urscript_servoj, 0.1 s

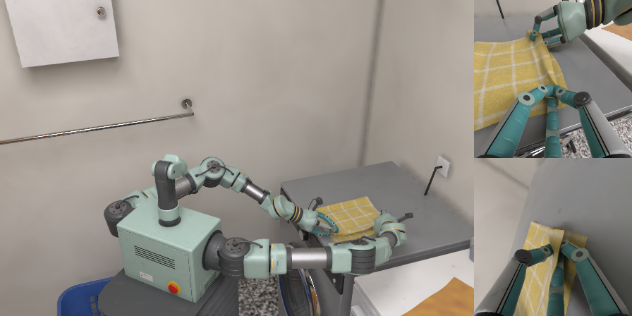R joints 93 67 -114 63 -18 30 -87, 673 -519 874, 83 33 -44, -41 -17 -90, 0, tips 0 -4 146, 10 0 149, 5 8 145. L joints 100 -21 -120 70 31 -21 -136, 529 -376 882, 41 -79 -45, -63 -61 48, 0, tips 0 6 148, 5 -2 148, -8 -6 149. Torso joints 241. Camera -933 -770 2064, 76 42 -50, 47 -88 -2
servoj([1.6301, 1.1629, -1.9981, 1.1067, -0.3181, 0.5265, -1.5174]) # right
rq_move(255) # right
set_thumb([0.000, -0.004, 0.146]) # right
set_index([0.010, 0.000, 0.149]) # right
set_middle([0.005, 0.008, 0.145]) # right
servoj([1.7420, -0.3679, -2.0913, 1.2203, 0.5414, -0.3731, -2.3733]) # left
rq_move(255) # left
set_thumb([0.000, 0.006, 0.148]) # left
set_index([0.005, -0.002, 0.148]) # left
set_middle([-0.008, -0.006, 0.149]) # left
set_torso([0.241])

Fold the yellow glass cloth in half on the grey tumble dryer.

servoj([1.6259, 1.1701, -1.9934, 1.1079, -0.3194, 0.5334, -1.5243]) # right
rq_move(178) # right
set_thumb([0.000, 0.021, 0.129]) # right
set_index([-0.028, -0.016, 0.117]) # right
set_middle([0.029, -0.017, 0.118]) # right
servoj([1.7404, -0.3749, -2.0900, 1.2194, 0.5438, -0.3810, -2.3693]) # left
rq_move(177) # left
set_thumb([0.000, -0.023, 0.128]) # left
set_index([-0.029, 0.017, 0.116]) # left
set_middle([0.028, 0.016, 0.116]) # left
